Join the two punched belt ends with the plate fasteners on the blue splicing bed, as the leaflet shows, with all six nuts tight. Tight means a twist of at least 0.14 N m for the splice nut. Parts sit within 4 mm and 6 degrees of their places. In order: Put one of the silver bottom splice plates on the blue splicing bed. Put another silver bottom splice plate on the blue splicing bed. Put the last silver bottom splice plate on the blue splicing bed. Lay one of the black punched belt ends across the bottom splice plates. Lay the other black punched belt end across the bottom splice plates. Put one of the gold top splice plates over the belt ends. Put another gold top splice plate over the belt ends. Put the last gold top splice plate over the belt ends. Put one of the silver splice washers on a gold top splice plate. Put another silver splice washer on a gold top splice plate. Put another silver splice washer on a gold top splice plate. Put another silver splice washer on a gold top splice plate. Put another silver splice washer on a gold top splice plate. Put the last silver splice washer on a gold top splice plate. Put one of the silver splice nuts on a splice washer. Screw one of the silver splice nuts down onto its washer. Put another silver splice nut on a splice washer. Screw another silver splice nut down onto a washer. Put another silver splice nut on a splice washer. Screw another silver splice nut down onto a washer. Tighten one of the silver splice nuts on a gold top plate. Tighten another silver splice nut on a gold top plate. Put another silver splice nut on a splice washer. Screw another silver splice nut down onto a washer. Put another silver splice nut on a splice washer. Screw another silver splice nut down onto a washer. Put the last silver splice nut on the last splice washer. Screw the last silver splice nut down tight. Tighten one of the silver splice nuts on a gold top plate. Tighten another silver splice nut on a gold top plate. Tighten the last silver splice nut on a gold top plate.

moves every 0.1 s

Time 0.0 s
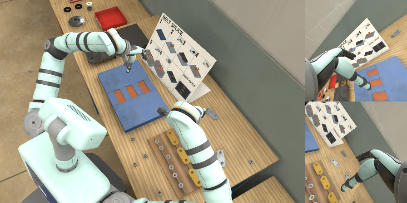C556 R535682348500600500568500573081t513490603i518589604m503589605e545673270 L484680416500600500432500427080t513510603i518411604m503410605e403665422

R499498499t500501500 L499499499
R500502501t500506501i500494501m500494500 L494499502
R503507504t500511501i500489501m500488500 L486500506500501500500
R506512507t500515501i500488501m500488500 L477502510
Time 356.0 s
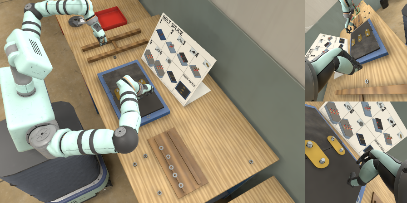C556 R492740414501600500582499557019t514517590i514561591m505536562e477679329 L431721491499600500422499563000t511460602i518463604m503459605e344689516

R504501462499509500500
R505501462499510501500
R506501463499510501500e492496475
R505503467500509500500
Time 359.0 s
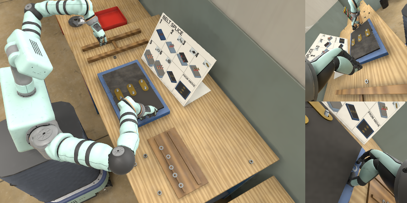C556 R496753394501600499591499540018t514518590i514561591m505536562e474683313 L431721491499600500422499563000t511460602i518463604m503459605e344690516

hold
Rt501504500i501496500
Ri501496500
Ri500496500
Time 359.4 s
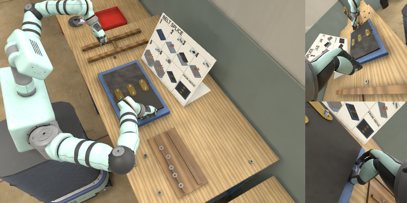C556 R496753394501600499591500540011t514523590i515556591m505536562e474683313 L431721490499600500422499563000t511460602i518463604m503459605e344690516

Rt500502500i500496501
Rt500502500i500496501
Rt500503500i500496501
Rt500503500i500496500
R499499499t500499500i500499500
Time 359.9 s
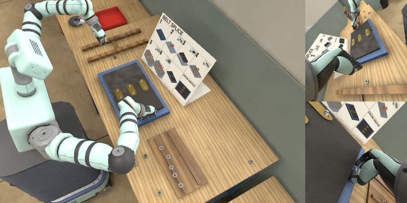C556 R496752394501600499591500540007t514525591i515552592m505536562e474683313 L431721491499600500422499563000t511460602i518463604m503459605e344690516

R499498499t500502499i500498499m500500499
R499497500t500503498i500497498m500500497
R499495500i501496499
Rt501504499m500500497
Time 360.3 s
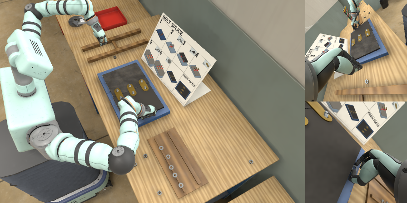C556 R496752394501600499591500540007t514525590i515552592m505536559e474683313 L431721490499600500422499563000t511460602i518463604m503459605e344690516

R499497499m500500497
Rt501502499i500497498
hold
Rt500502499i500498499m500501499
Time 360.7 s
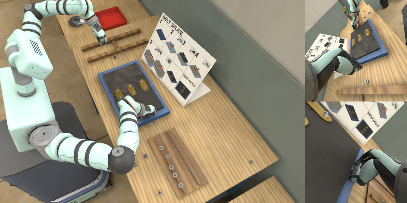C556 R496751394501600499591500540007t515525590i515552591m505536557e474682313 L431721490499600500422499563000t511460602i518463604m503459605e344690516

Rm500501500
hold
R499499500
hold
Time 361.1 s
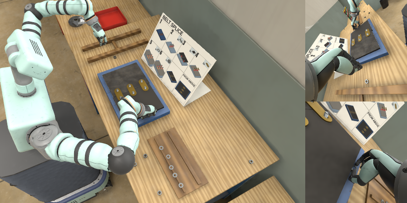C556 R496751394501600499591500540007t514525590i515552592m505537557e474682313 L431721490499600500422499563000t511460602i518463604m503459605e344690516

hold
hold
hold
hold
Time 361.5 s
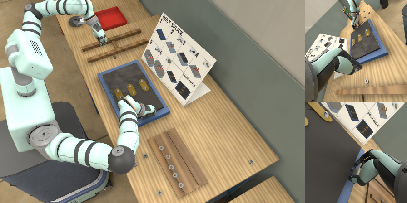C556 R496751394500600499591500540007t514525590i515552592m505537557e474683313 L431721490499600500422499563000t511460602i518463604m503459605e344690516

hold
hold
hold
Ri500497499
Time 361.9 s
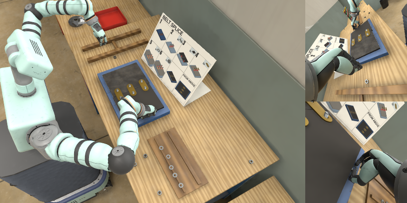C556 R496751394500600499591500540006t514525590i515551591m505537557e474683313 L431721490499600500422499563000t511460602i518463604m503459605e344690516

Rm500500501
hold
Rt500500501i500499501m500499506
Rt500504501i500496501
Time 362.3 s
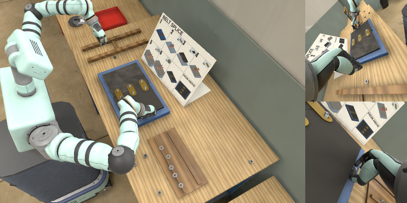C556 R496751394501600499591500540004t515526590i515549592m505536560e474683313 L431721490499600500422499563000t511460602i518463604m503459605e344690516

Rm500500504
Rt500505500i501495500
Rt500504500i501495499
Rt500504500
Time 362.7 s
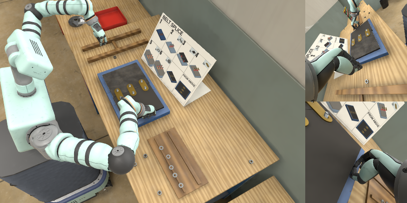C556 R496751394501600499591500540000t515531591i516544592m505536562e474683313 L431721490499600500422499563000t511460602i518463604m503459605e344690516

Rt500504500
Rt500504500
Rt500500499
Rt500501499i500497499m500500499
Rm500500498
Ri500498499m500500497
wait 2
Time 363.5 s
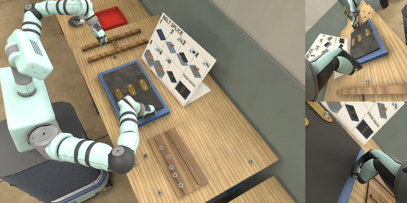C556 R496751394501600499591500540000t514533591i516542592m505537559e474683313 L431721490499600500422499563000t511460602i518463604m503459605e344690516

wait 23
Rt500500499i500500499
Rt500494501i499508500m500500501
Rt500488500i498516500m500500502
Rt500487499i498517500
Rt499489499i498513500m500500502
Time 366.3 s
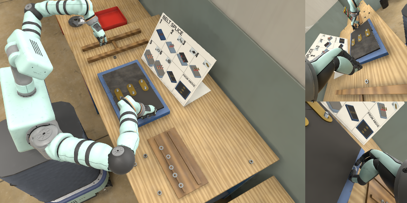C556 R496751394501600499591500540010t514523591i514555592m505537561e474683313 L431721490499600500422499563000t511460602i518463604m503459605e344690516

Ri499506500
hold
hold
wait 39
R500500499
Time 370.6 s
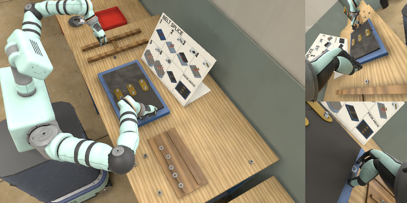C556 R496751394500600499591500540019t513517590i514561591m505537562e474683313 L431721490499600500422499563000t511460602i518463604m503459605e344690516

R500501498501500501500
R500502498
R500501498
hold
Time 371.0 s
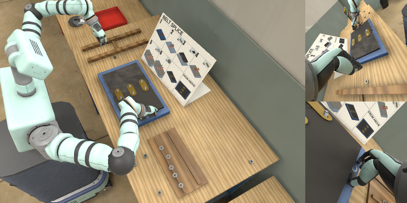C556 R496752394500600500591500540019t513517590i514561591m505537562e474683313 L431721490499600500422499563000t511460602i518463604m503459605e344690516

R500500499
hold
Ri500501501
Rt501502500i500499501
Rt501505501i500496501
Rt501505500
Ri501495500
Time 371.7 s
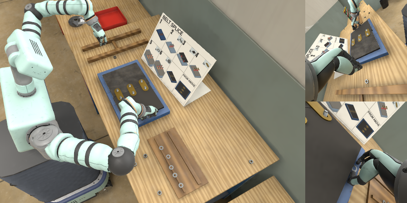C556 R496752394500600500591500540015t514520591i514559591m505537562e474683313 L431721491499600500422499563000t511460602i518463604m503459605e344690516

Rt500502500i500495501
Rt500502500i500495500
Rt500502500i500496501
Rt500503500i500495501
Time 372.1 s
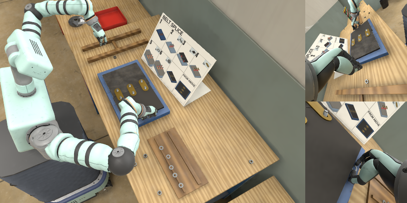C556 R496753394500600500591500540009t514523591i515553591m505537562e474683313 L431721490499600500422499563000t511460602i518463604m503459605e344690516

R499500499t500503500
Rt500499500i500499500
Rt500502498i500498498m500500499
Rt501503498i501497498m500500497
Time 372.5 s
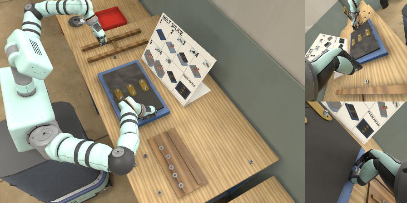C556 R496752394500600500591500540008t514524591i515551591m505537562e474683313 L431721491499600500422499563000t511460602i518463604m503459605e344690516

Rt501504498i501496498
Ri501496499m500500497
Rm500500497
hold
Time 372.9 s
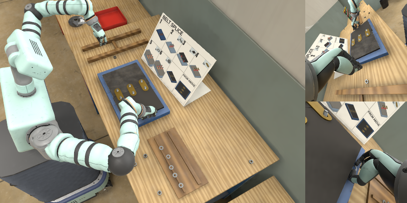C556 R496753393500600500591500540007t515524590i515552591m505537558e474683313 L431721490499600500422499563000t511460602i518463604m503459605e344690516

hold
R499495499m500500497
R499490500
R498484501
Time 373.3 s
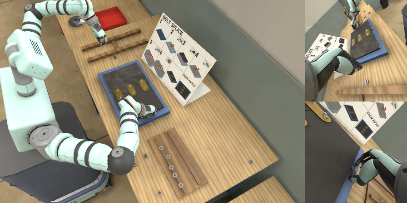C556 R496750394500600500591500540007t515525590i515552592m505537555e474682313 L431721491499600500422499563000t511460602i518463604m503459605e344690516

R497482504
R492486512500497500500
R487491520500495500500
R484495524500495500500
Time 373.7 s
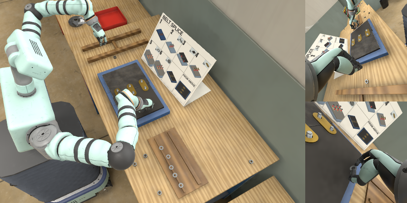C556 R492745400500600500589500545007t515525590i515551592m505537554e474680316 L431721490499600500422499563000t511460602i518463604m503459605e344690516

R483496525500495500500t499503499i500495498m500501500
R483496525500494500500e504496525
R483496524500494500500
R483496524500494500500
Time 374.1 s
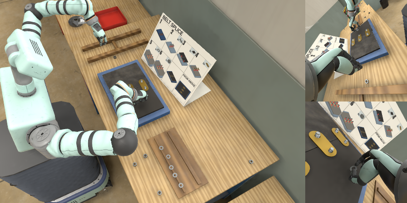C556 R485744412500600499585501552007t514525590i515551592m505538554e476678327 L431721491499600500422499563000t511460602i518463604m503459605e344689516

R484496524501495500500
R485497523501496500500
R486499521
R489499519
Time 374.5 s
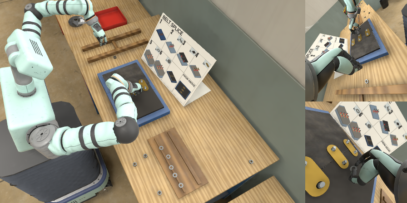C556 R479744422500600499583501556007t514525590i515551592m505538554e477678338 L431721491499600500422499563000t511460602i518463604m503459605e344689516

R491499516
R493500511
R494499508
R496499504t501503499i500498499
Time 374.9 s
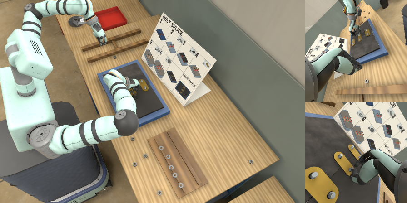C556 R476744427500600500583500556003t514527589i516547590m505538554e476678345 L431721491499600500422499563000t511460602i518463604m503459605e344689516

Rt501500501i500500502m500499508
R500499498500499500500t500503502i500497502
Rt500503501
Rt500505501i501496500
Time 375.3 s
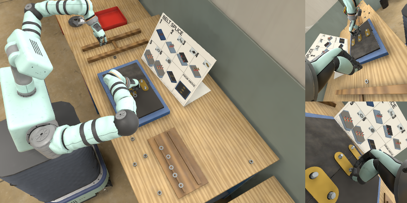C556 R476744427500600500582500557000t515530591i516545592m506536562e476678345 L431721491499600500422499563000t511460602i518463604m503459605e344689516

R499498499t500505500
Rt500504500
Rt500504500
Rt500501498i500497498
Rt500503497i500495497m500500497
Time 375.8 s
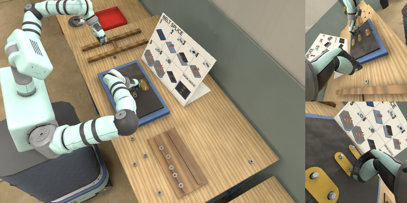C556 R476744427500600500582500557000t514534591i516543592m505537562e476678345 L431721491499600500422499563000t511460602i518463604m503459605e344689516

Rt501503497
Rt501504498
Ri501496498m500500497
hold
Rm500500497
Rm500500497
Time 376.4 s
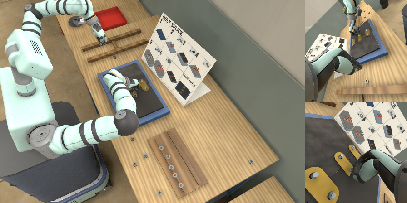C556 R476744427500600500582500557000t515534590i517542591m506537557e476678345 L431721491499600500422499563000t511460602i518463604m503459605e344689516

hold
Rm500501498
hold
hold
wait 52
